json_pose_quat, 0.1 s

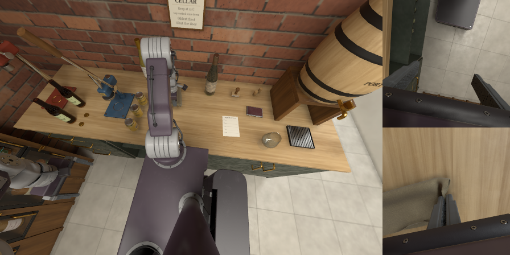R 132 -567 23, 0 3 -100, -19 98 3, 4. L 406 -35 185, 0 0 -100, 0 100 0, 110. Camera -51 -64 758, 6 -42 -91, -99 -13 0
{"right": {"position": [0.132, -0.567, 0.023], "rotation": [0.000, -0.094, 0.995, 0.015], "gripper": 0.004}, "left": {"position": [0.406, -0.035, 0.185], "rotation": [0.000, 0.000, 1.000, 0.001], "gripper": 0.110}}

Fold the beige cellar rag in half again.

{"right": {"position": [0.123, -0.520, 0.025], "rotation": [-0.006, -0.093, 0.994, 0.050]}, "left": {"rotation": [0.000, 0.000, 1.000, 0.000]}}
